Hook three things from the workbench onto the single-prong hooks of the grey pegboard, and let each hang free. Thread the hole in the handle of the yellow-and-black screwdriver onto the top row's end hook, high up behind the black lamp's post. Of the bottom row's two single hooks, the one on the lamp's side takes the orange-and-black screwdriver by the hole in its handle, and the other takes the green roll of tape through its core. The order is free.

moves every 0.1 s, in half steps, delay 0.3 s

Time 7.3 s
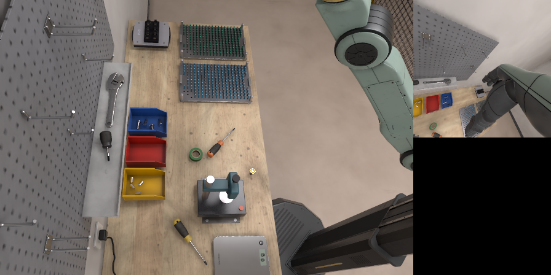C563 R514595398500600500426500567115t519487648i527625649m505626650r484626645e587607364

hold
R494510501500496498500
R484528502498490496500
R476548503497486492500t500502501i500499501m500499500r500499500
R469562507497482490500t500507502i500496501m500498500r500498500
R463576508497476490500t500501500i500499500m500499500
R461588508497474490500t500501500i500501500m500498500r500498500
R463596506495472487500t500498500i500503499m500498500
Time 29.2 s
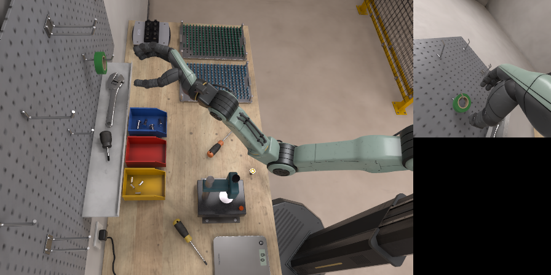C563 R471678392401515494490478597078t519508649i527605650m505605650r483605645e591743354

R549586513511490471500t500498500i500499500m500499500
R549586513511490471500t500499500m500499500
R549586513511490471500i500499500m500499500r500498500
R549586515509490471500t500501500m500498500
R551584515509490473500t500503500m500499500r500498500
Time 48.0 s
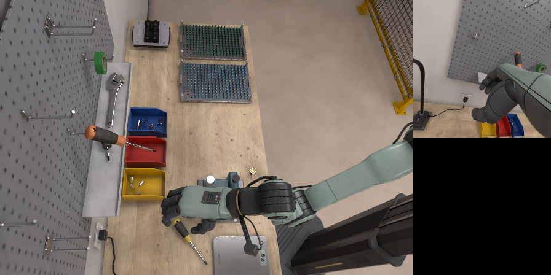C563 R502699287471594484407476527053t519520648i527592650m505592650r484593646e589728308

R492572501522472500500
R489578505522472500500
R487586509522472500500
R485590512522474502500t500499500i500501500
R484596516522474502500
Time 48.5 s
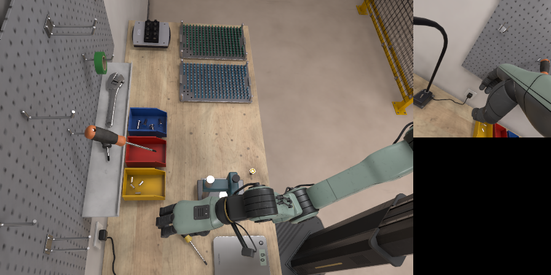C563 R500720286475597499404475491053t519520648i527592650m505593650r484593646e597738314

R486600519522474502500
R488602523522476502500
R489602527522480504500
R491602531520482504500
R494602534518482504500
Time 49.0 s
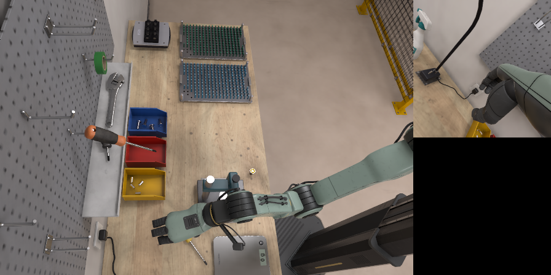C563 R496746291473595513410479462054t519520648i527593650m505593650r484593646e606746320

R498602534518484504500
R500600534516486504500
R503598530514488503500
R505592527512490503500
R506582521508494501500
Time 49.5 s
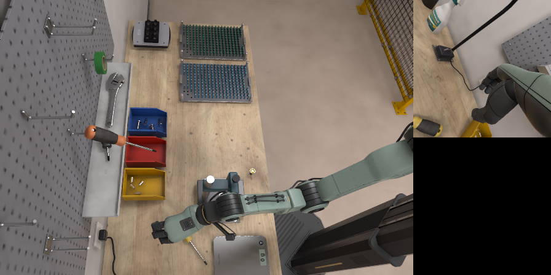C563 R494774300467591525418486444054t519519648i527593650m505593650r484593646e615752326

R505572515506496501500
R503558508
R502546502
R502526500
hold
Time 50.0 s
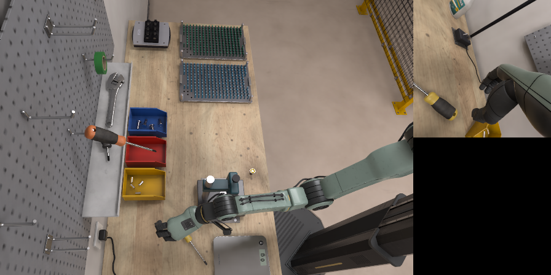C563 R495795306464588531423490437054t519519648i527593650m505593650r484593646e620755328

R500498500
hold
hold
hold
hold
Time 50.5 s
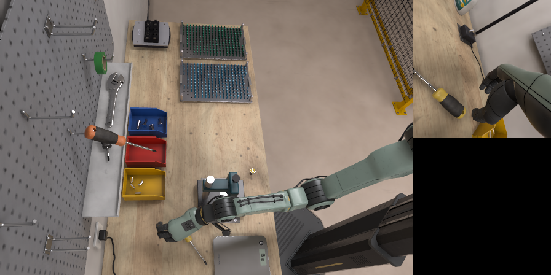C563 R495802306463588531423490437054t519519648i527593650m505593650r484593646e621755328

R498500500
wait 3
R518512500
R534526498
R545538497500502500500
R542542498t500501500i500499500m500499500r500499500
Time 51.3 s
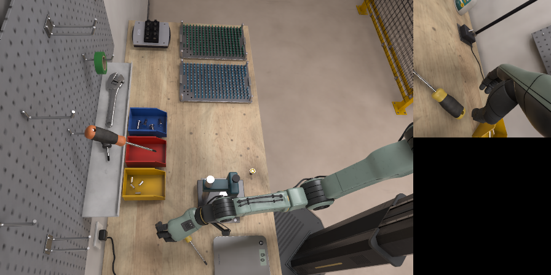C563 R495802306463588531423490437054t519519648i527593650m505593650r484593646e620755328

R530546499t501504500i500498500
R516546500t500501500i500499500r500498500
R506542501t500503500i500499500m500499500r500499500
R502536500t501510499i500495500m500497500
R500520500t500502500i500499500m500499500
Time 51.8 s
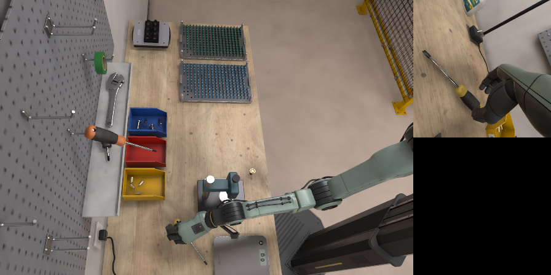C563 R505813306464588531422490438051t519522648i527592650m505592650r484592646e630759330

Rt500497500
Rt500493501
Rt501494501
Rt501499500i500499500m500499500r500498500
R502502500t501503500r500497500
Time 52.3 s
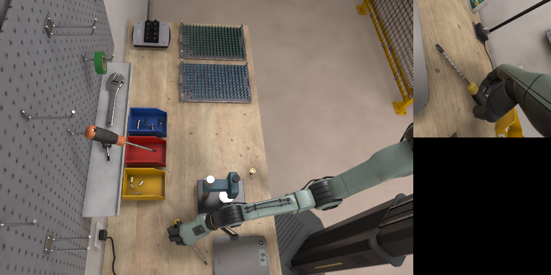C563 R505819306464588531422490438045t519526648i527590650m505590650r484592646e630759329

Rt502512498i500494499m500497499r500495500
Rt503523495i500488498m500494499r500496500
Rt504534490i500481496m500490498r500496500
Rt503529490i500482496m500489498r500496500
R500496500t503526491i499480495m500489498r500496500
R500478500t504526490i499478494m500488497r500496500
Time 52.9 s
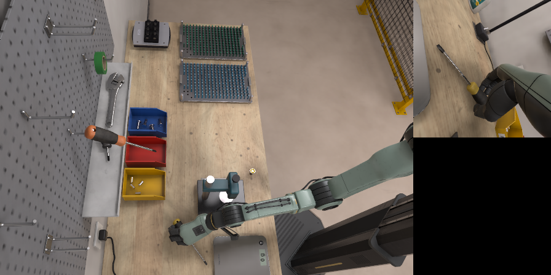C563 R506819306464588531422490438032t520535647i527584649m505587649r484587646e630759330

R500458500t504528490i499478494m501488497r500496500
R500442498t504530489i500477494m501488497r500496500
R500438498t503530488
R500444500
R500456500
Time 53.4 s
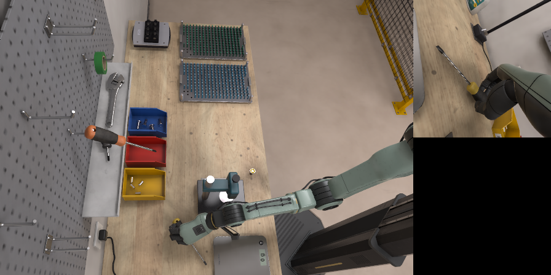C563 R505814306464588531422490438026t520538647i527582649m505583649r484580646e631759330

R500474500
hold
hold
hold
R498474500
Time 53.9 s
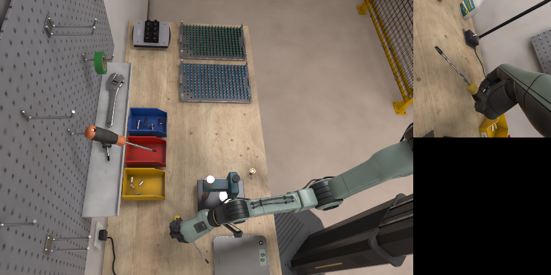C563 R505802305464588531422490438025t520538647i528582650m505584650r484578646e631759330

R496446498
R491424493500498502500
R483414486500496504500
R476406481501494506500
R472404477501494506500
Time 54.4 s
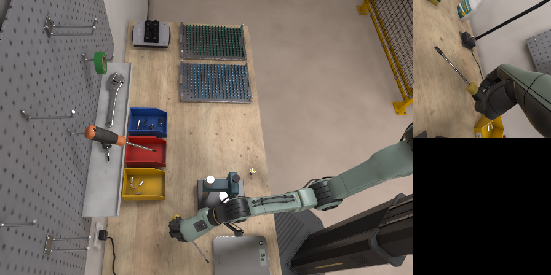C563 R505794305463588531423490438025t520538647i528582650m506584650r484578646e630759329

R471402473501492506500
R469400471501490506500
R471400471501490508500
R475400471501490508500
R479398472501490508500
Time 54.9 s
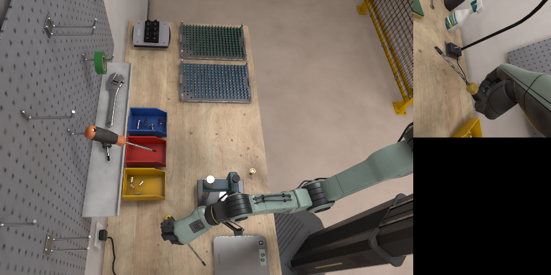C563 R497768299456585529428486432025t520538647i528582650m506584650r484578646e620755326

R481398472501488508500
R485396472503488508500t504530488i498478492
R487396474503488508500
R487396474503488510500
R489396475503488510500
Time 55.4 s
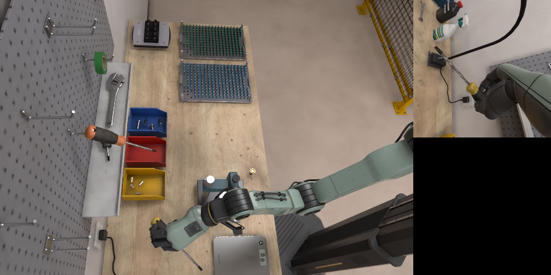C563 R491740290447581525437481425025t520538647i528582650m506584650r484578646e607746321

R493396475503488508500
R495396475503486508500
R497394476505486511500
R498394478505486511500
R500394480505486509500
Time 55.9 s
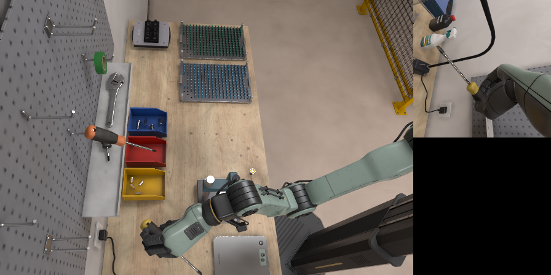C563 R487711283437575521448479417025t520538647i527582650m505583650r484578646e594735316

R500394482505486509500
R500394482507486511500
R500394484507486511500
R500394484507486511500
R499394486509484511500
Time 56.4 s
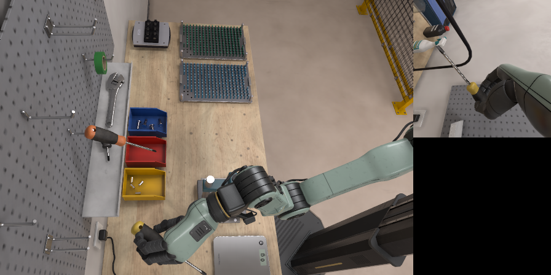C563 R486681277428567516461480410025t520538647i527582650m505583650r484578646e582720312

R499394488509484511500
R497392492509486511500
R495392493509484509500
R493394493511484509500
R486394497511484509500
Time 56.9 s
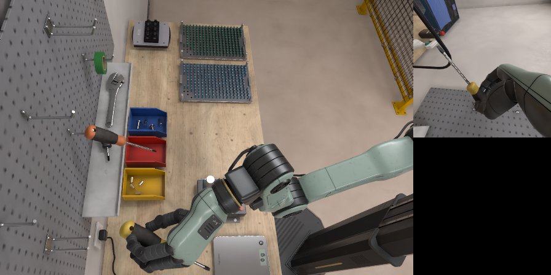C563 R486652272419558510477484404025t520538647i527582650m505583650r484578646e571700308

R480394498509484507500
R472398503508484505500
R463406508508484505500
R457432510506488501500
R451460507502494498500
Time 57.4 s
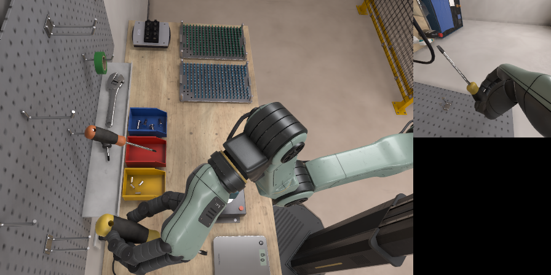C563 R481622271414551503492494401025t520538647i527582650m505583650r484578646e564672309

R447476503500498496500
R450482499498498496500
R456486499498498496500
R466492500
R484496502
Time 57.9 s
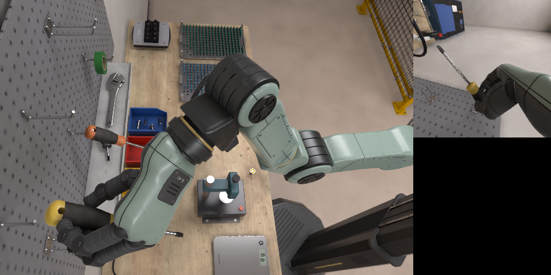C563 R467608272416554499500498400025t520538647i527582650m505583650r484578646e564641315

hold
hold
hold
hold
Rt503529489m500488496
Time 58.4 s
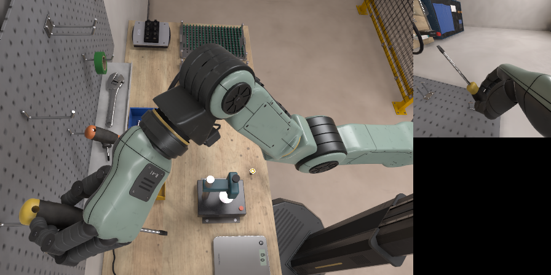C563 R463607272416554498500497400025t520538647i527582650m505583650r484578646e566634316

hold
hold
R502512502502498498500
R502526502504496496500
R500530502504496498500
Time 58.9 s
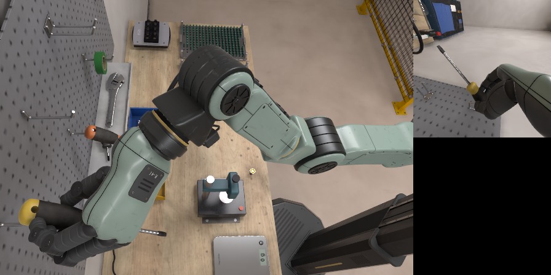C563 R463607272416554498500497400025t520538647i527582650m505583650r484578646e566635316

R498526502502496498500
R496520502502496498500
R496512502
R496510500
R494510499
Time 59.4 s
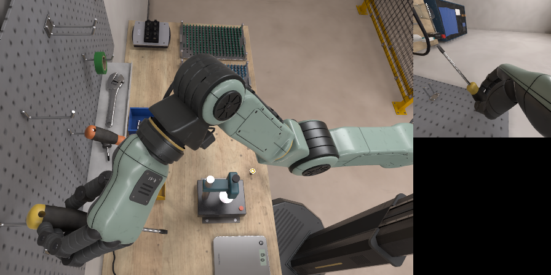C563 R462613272417556497503500400025t520538647i526582650m505582650r484578646e564639316

R494510499t502530488m501489495
R494510499
R494510501
R496510502
hold
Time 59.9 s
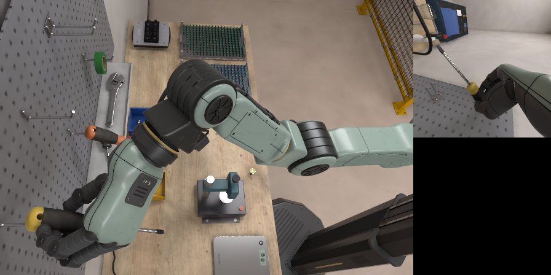C563 R460617272417556497504500400025t520538647i527582650m505583649r484578646e564640317

R500500500
hold
hold
hold
hold
R502498500
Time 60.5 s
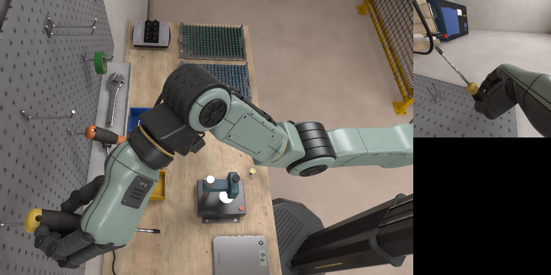C563 R459618272417556497504500400025t520538647i527582650m505583649r484578646e564641317

R502496500
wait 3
R498506500498502498500
R496510500
R496512500
R496510502500500504500
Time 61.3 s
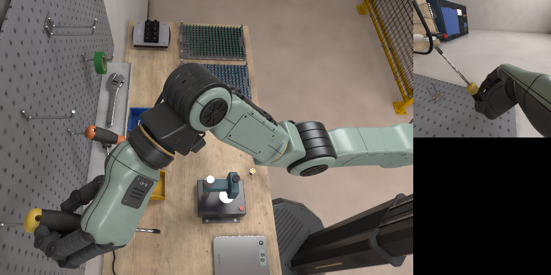C563 R459618272417556497504500400025t520538647i527582650m505583649r484578646e564641317

R498510502499500508500
R498510502499502510500t501523492i500483495m501491497r500497499
R498508500499500508500t501508498i500494499m500497499r500499500
R500504500500500502500t501500500i500501500m500499500r500501500
Rt501500500m500501500
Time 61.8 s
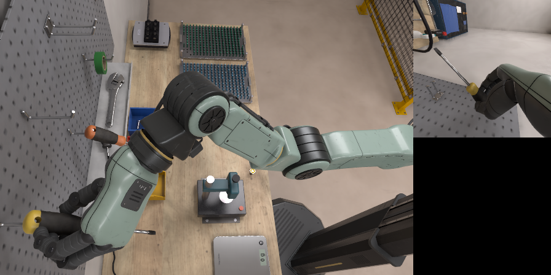C563 R458621272415553497503499400026t519538647i526582650m505583649r484578646e563645317

Rt501500500i500501500r500502500
Rt501500500i500501500m500501500r500502500
Rt501498500i500503500m500503500r500503500
Rt501491500i500506500m500506500r500507500
Rt500490500r500508500
Rt500493501i500502500m500502500
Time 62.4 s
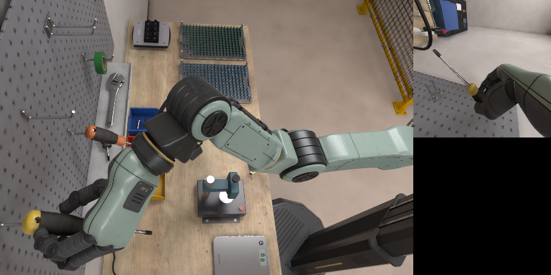C563 R458621272414551497503499400031t519535648i527585650m505585649r484580646e563649316

Ri501499500m500499500
Rt500499501i501498500m500498500
Rm500498500
Ri500499500
hold
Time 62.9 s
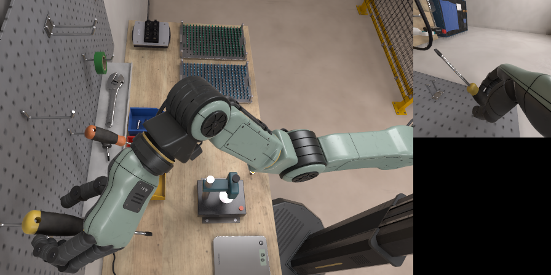C563 R458621272414551497503499400044t520525649i528588650m505589649r484588646e563649316

R504498500t500498500i500502500m500501501r500502500
R524488501t500497500m500502501r500503500
R546478501500500502500t500498500i500501500m500501500r500501500
R564476503500500504500t500497500i500502500m500502500r500502500
R572478504499500506500
R574482504501500510500i500502500m500502500r500502500
R578486504501500510500t500498500i500502500m500502500r500502500
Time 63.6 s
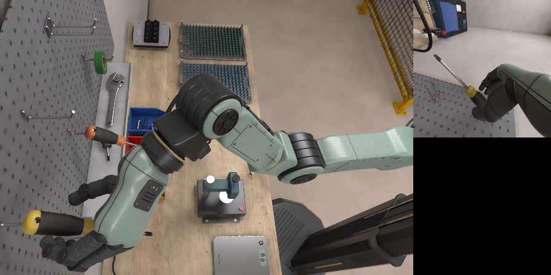C563 R465618272413550497503499400048t520523649i528590650m505590650r484591646e562655315

R580488504499500510500t500499500i500501500r500501500
R580488504499500510500t500497500i500503500m501503500r500503500
R578488504501500508500t500499500i500501500m501501500r500501500
R566490503501502506500t500496500i500504500m500504500r500504500
R550492503
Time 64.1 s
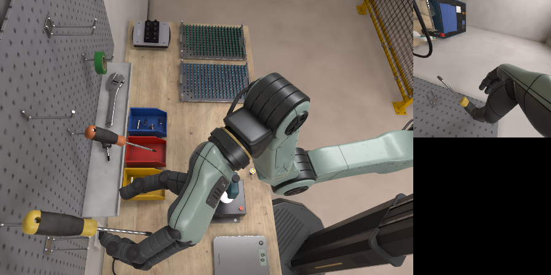C563 R484614273409542496503499400053t519520649i528592650m505592650r484593646e563666313

R526496501500500500500
hold
hold
hold
R476502499t500502500i500498500m500498500r500498500
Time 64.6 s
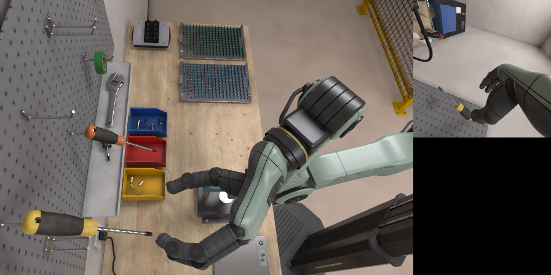C563 R499611274407536497503499400062t519516649i528596650m505597650r484597646e564671310

R450506499502498500500t501506500i500497500r500495500
R428512498t501518498i499491499m500495499
R414514499500500498500t500502500i500498500m500497500r500498500
R410514499501500494500t500499500i500499500r500498500
R414514499501498492500i500500501m500499500r500498500
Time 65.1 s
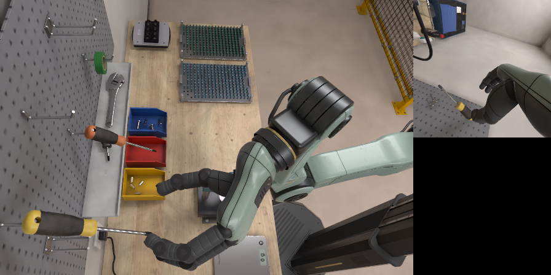C563 R494612273407537497504500400058t519518649i528595650m505596650r484595646e563670311

R424512498501500492500t500501500i500499500
R434512499501500492500t500506499i500497499m500498499r500498500
R448514499t499500500i500498500m500497500
R458516500498500500500t500504500i500497500m500499500r500498500
R466516500t500498500i500500501
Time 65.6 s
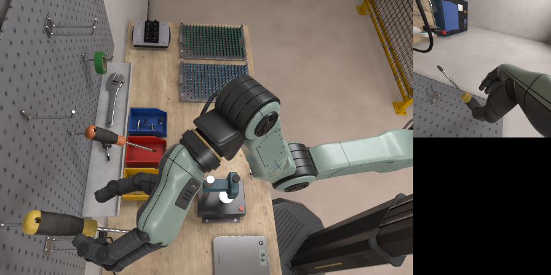C563 R468617272411545497504501400049t520524649i527590650m505592650r484591646e562657315

R472512501t500501500i500499500m500499500
R484506500t500498500i500501500m500498500
hold
hold
Rt500501500i500498500m500499500r500498500
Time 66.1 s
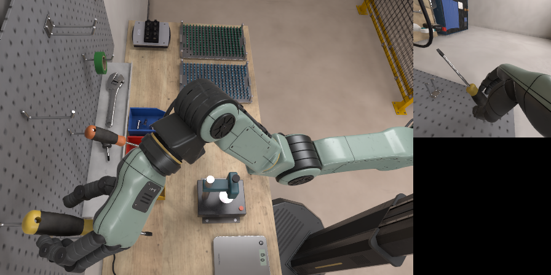C563 R458621272411546496504500400044t519526648i527588650m505590649r484589646e562653316

Rt500504500i500494500m500496500r500494500
Rt500508500i500491500m500492500r500491500
Rt500510500i500490500m500490500r500490500
Rt500510500i500501500m500489500r500494500
Rt500504499i500498499m500500499
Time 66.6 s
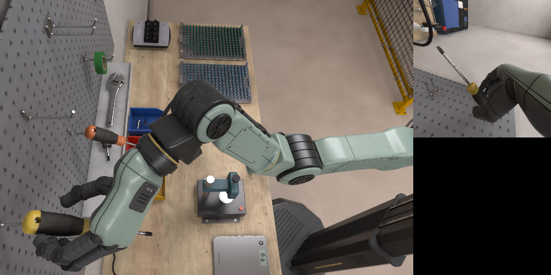C563 R458621272411545496504500400041t520526648i527586650m505587649r484586646e562654316

Rt502518494i500489496m500497497
Rt503530488i499480494m501491495
Rt503532487i499480494m501489496
Rt503532488i499477493m501486496r500499500
Rr500498500
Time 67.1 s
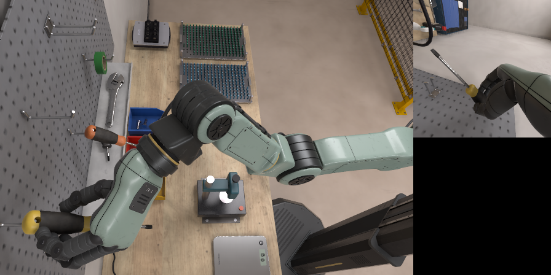C563 R458621272411545496504500400028t520534648i527580649m505582650r484577646e562654316

Rr500498500
hold
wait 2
R500496502501500492500
R500492502501500486500
R502490502500500484500
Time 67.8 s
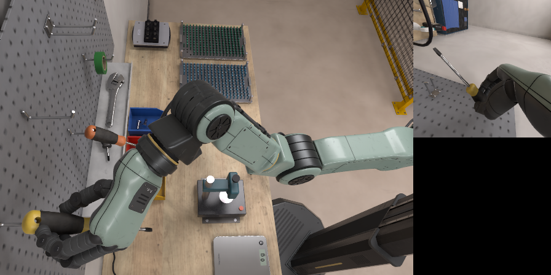C563 R458621272411546496504500400025t520536648i527580650m505581650r484575646e562654316

R502490502500500484500
R502496500501500490500
R500500500
R500504500
R498504500500500504500
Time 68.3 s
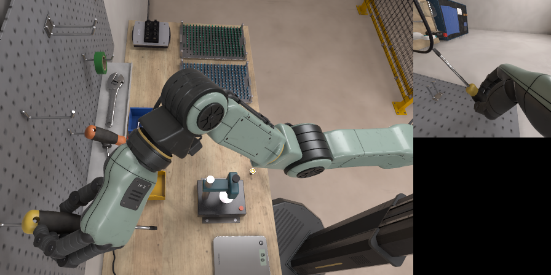C563 R458620272418556496504500400025t520536648i527580650m505581650r484575646e564640317

R498504500
R500504500500500502500
R500504502
hold
R500502500500500500500
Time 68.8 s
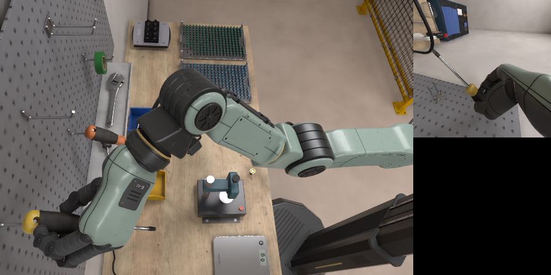C563 R458621272417555497504500400025t520536648i527580650m505581650r484575646e564643317

hold
hold
R498504500500500504500t502532488m500486495
R498506500499500508500t501524492i500482495m500490496
Rt500508498i500494499m500496499
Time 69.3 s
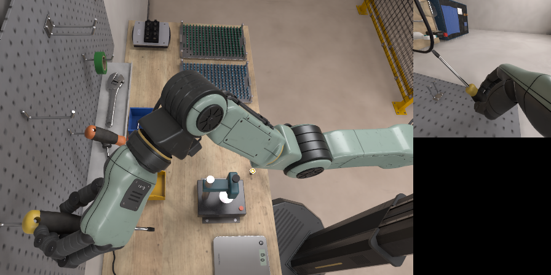C563 R458621272416554496504500400025t520536648i527579650m505581650r484575646e563644317

Rt501500500i500501500m501500500
R500500502t500499500m501501500r500501500
Ri500501500r500502500
Rm500501500r500502500
Rt500498500i500503500m500503500r500504500
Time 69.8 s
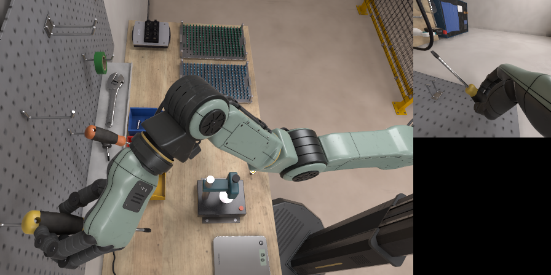C563 R458621272414551496504500400028t520534648i527580651m505582650r484575645e563648317

Rt500492500i500507499m500507500r500508500
Rt500491500i500507499r500512500
Ri500503500m500502500r500509500
Rr500504500
Rm500498499
